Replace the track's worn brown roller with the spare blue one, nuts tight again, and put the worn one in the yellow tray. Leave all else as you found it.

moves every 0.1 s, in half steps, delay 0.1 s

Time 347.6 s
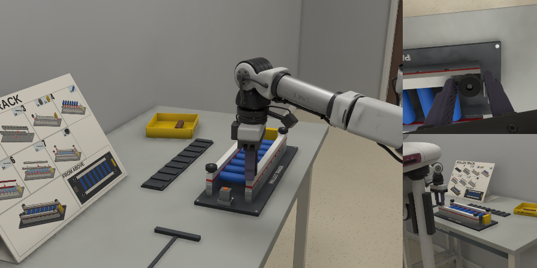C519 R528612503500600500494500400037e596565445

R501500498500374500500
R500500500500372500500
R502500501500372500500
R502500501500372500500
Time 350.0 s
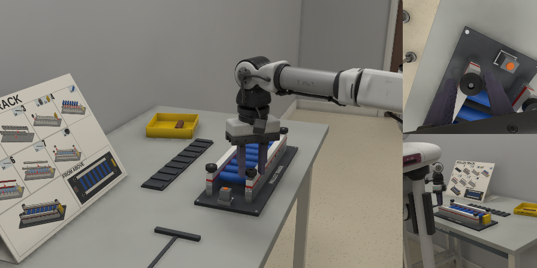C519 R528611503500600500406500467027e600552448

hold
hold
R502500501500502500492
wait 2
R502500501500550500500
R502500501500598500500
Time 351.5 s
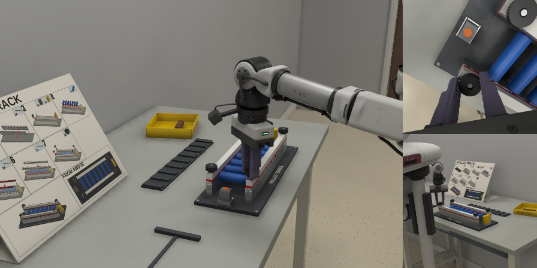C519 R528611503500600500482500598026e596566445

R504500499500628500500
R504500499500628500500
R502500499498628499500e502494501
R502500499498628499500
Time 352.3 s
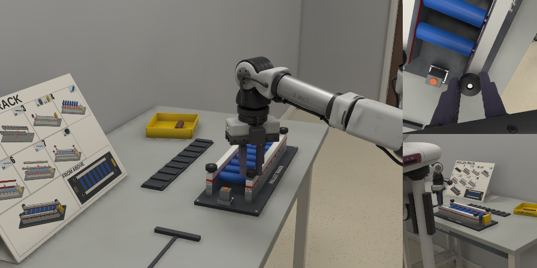C519 R528611504499600500600501498026e596566445

R501500496498628499500e500500500
R501500496500628500500e504492499
R501500496500628500500
R499500498500628500500e500498500
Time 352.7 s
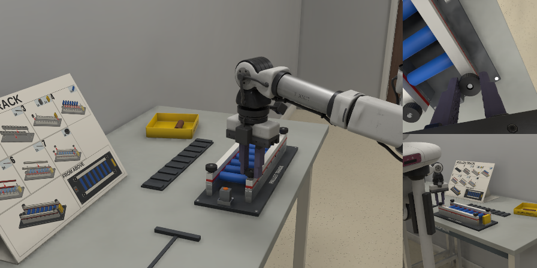C519 R528612503500600500562501421026e596567445

R499500498500628500500e502490501
R499500498499622502515
R499500498499582502511
R499498498500538500500
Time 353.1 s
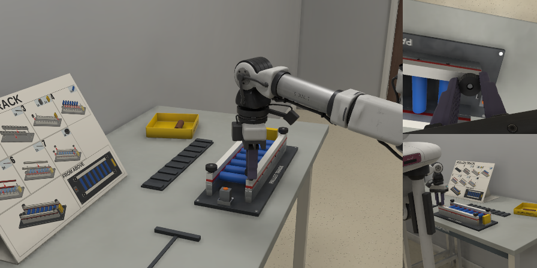C519 R528612503500600501481500402026e596568445

R501498498500510500500
R500500500
hold
hold
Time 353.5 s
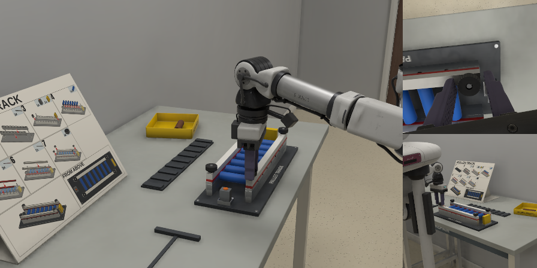C519 R528611503500600501473500404037e596568445

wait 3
R500500500500452500500
R500500500500402500500
R500500500500374500500
R500500500500372500500
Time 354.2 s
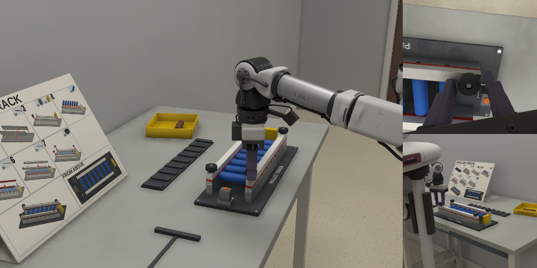C519 R528611503500600500515500401037e597564445

R500500500500372500500
R501500502500374500500
R501500502500374500500
R500500500500374500500e511452512
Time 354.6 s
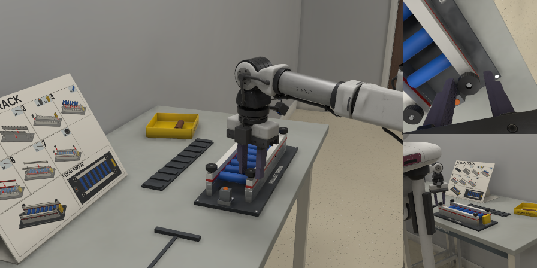C519 R528612503500600500586500450037e599557446

R500498500500372500500e509458511
R501498498500372500500e503488503
R500500500500372500500
R499500498500374500500e501506498
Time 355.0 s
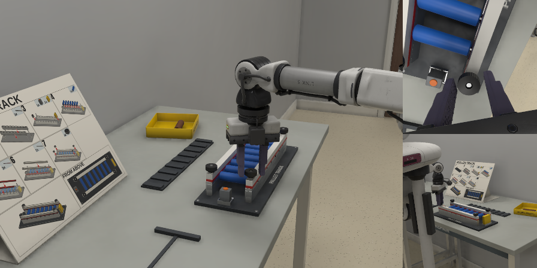C519 R528611503500600499594500535037e600552448

R500498500500374500500e502500499
R500500500500374500500e499508498
R500500500500372500500e500498500
R500502500500372500500e499508498
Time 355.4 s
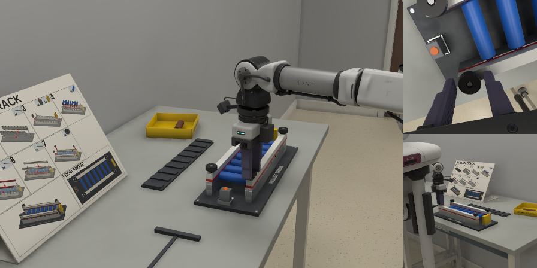C519 R528611503501600500532500595037e600552448

R500500500500372500500e501504498
R500500500500374500500e502498501
R500500500500374500500e500502500
R500500500498372499500
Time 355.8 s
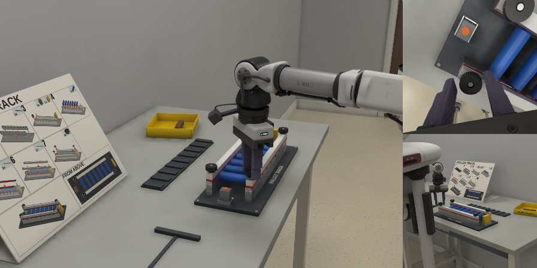C519 R528611503501600501447500585037e600553448

R500500500498372499500e498500499
R500498500500372500500e500498500
R500500500500374500500
R500500500500380500482e507478506
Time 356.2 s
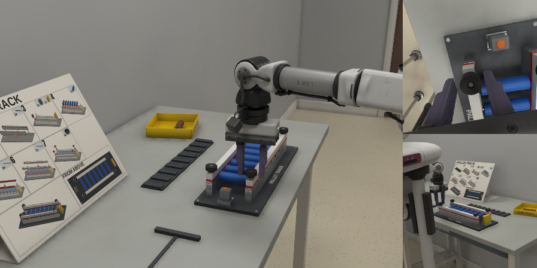C519 R528611503500600501401500512037e600551448

R502500501500420500500
R500500500500462500500e501504498
hold
hold
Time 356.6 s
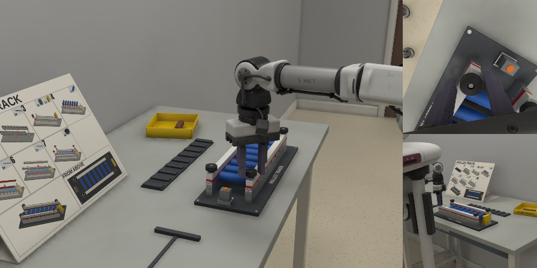C519 R528611503500600500406500465029e600550448

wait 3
R502500501500500500490
hold
hold
R502500501500550500500
R502500501500598500500
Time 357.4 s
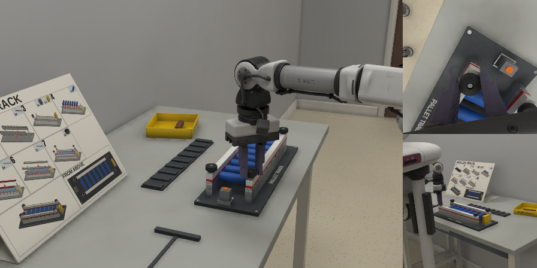C519 R528611503500600500406500466027e600551448

R502500501500626500500
R502500501500628500500
R502500501500630500500
R502500501500630500500e490542493
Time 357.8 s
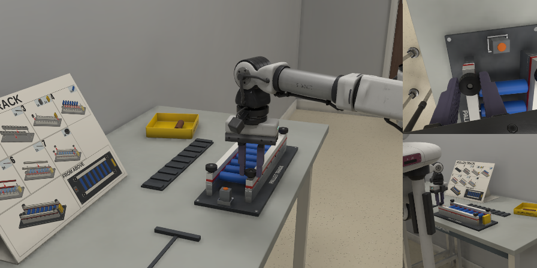C519 R528611503500600500412500548027e598558446

R504500501500628500500
R504500501500628500500
R504500499500628500500
R504500499500630500500
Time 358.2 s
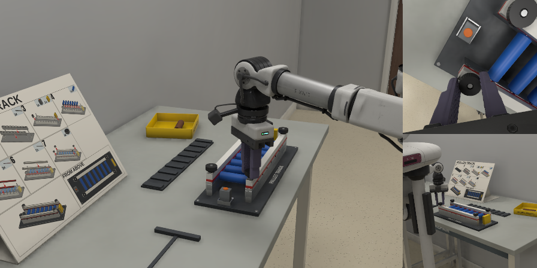C519 R528611503500600500482500598027e596565445

R504500499500630500500e500504500
R504500499499628498500
R505500497498628499500e501508498
R505500497498628499500e504494499
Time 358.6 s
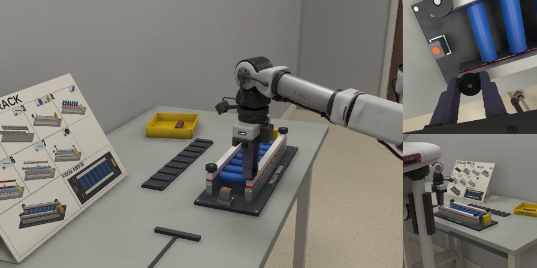C519 R528611504500600500565500576027e596567445

R505500497498628499500
R503500497498628499500
R503500497498630499500e502494501
R501500496498630499500
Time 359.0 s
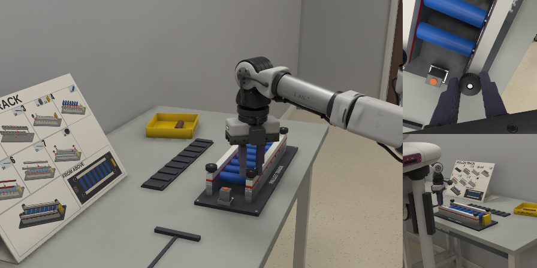C519 R528611504500600500600500498027e596567445

R501500496498628499500e501506498
R501500496498628499500e502492501
R501500496500628500500e504486501
R501502498499628502500
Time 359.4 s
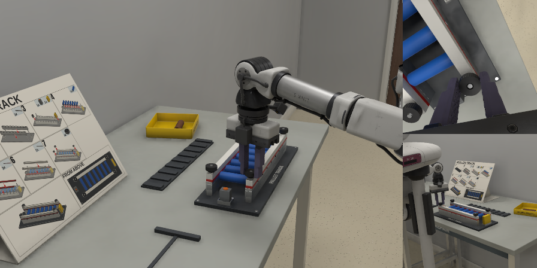C519 R528611503500600500570500428027e596567445

R501500498499628502500e498510499
R501500498500620500515e502492501
R501500498500582500510
R500500500500538500500
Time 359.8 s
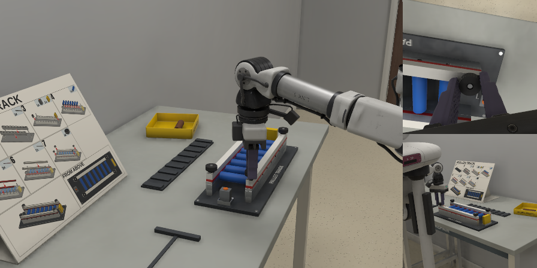C519 R528612503500600500482500402027e596566445

hold
hold
hold
hold
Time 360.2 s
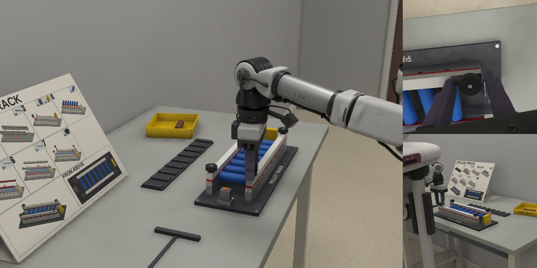C519 R528612503500600500473500404037e596567445

hold
R500500500500452500500
R501500498500402500500
R501500498500374500500
R498500499500374500500
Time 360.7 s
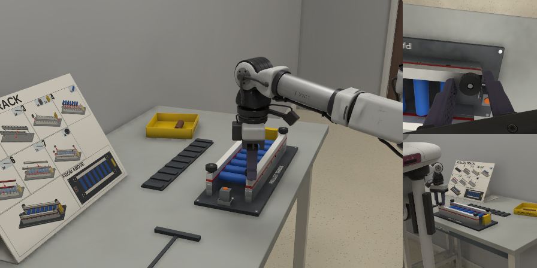C519 R529612503500600500516500401037e597563445

R498500499500374500500
R498498499500372500500e510454509
R500500500500372500500
R500500500500372500500
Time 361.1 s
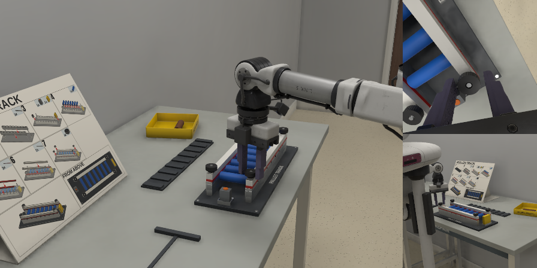C519 R528611503500600500587500450037e599554447

R500500500500374500500e503490503
R501500498500374500500
R500500500500374500500e499508498
R502500499500372500500e500500500
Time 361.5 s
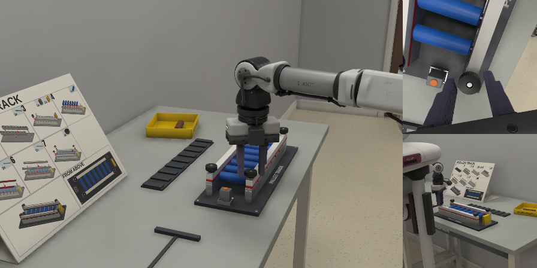C519 R528612503500600499594500535037e600552448

R500500500500372500500e501504498
R501500498500372500500e500500500
R500500500500374500500e499506498
R500500500500374500500e499506498
